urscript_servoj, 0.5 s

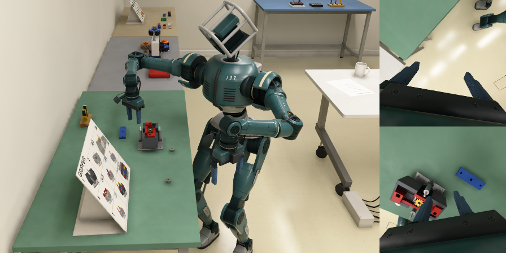R joints 95 78 -94 121 -87 92 45, 358 -338 122, -4 0 -100, -4 -100 0, 52. L joints 84 45 -68 73 -99 106 -80, 550 325 173, 0 0 -100, -96 28 0, 110. Torso joints 365. Base. Camera 1655 977 1046, -71 -53 -46, -60 80 1
servoj([1.6648, 1.3645, -1.6371, 2.1127, -1.5098, 1.6106, 0.7894]) # right
rq_move(135) # right
servoj([1.4625, 0.7846, -1.1784, 1.2776, -1.7360, 1.8470, -1.3969]) # left
rq_move(0) # left
set_torso([0.365])
set_base([0.000, 0.000, 0.0000])

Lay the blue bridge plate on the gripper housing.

servoj([1.5268, 1.5696, -1.6885, 2.0217, -1.6450, 1.4308, -0.1961]) # right
set_base([0.000, 0.000, 0.0004])
